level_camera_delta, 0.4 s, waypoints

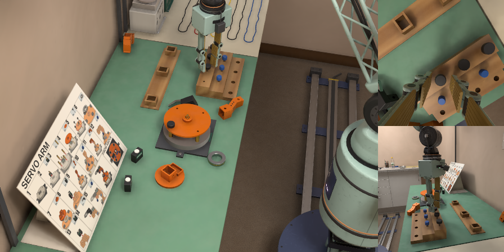R 118 1247 1595, 0 100 0, 81 0 58, 44. Base. Camera 1339, 3 71 71, 100 -4 0

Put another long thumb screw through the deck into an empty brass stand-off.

R500502500500500500470 B500500500
